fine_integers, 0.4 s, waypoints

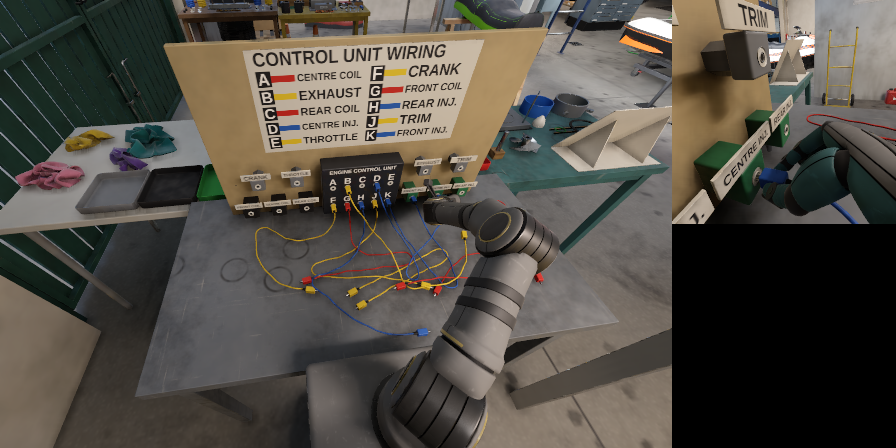R 631 -297 63, 76 -1 -65, 0 -100 0, 3, tips 13 28 104, 14 50 105, 5 38 53. Base. Head -8 49. Camera 16 147 706, 65 -9 -75, -14 -99 0
63095,-29670,6345,28493,-19,13107,316,1336,2822,10397,1374,5018,10492,531,3779,5261,0,0,0,-1413,8550

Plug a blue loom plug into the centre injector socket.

64179,-29419,6382,28491,0,13134,0,1645,4992,9497,1755,2732,9412,528,3785,5260,3,-22,1,-1416,8550
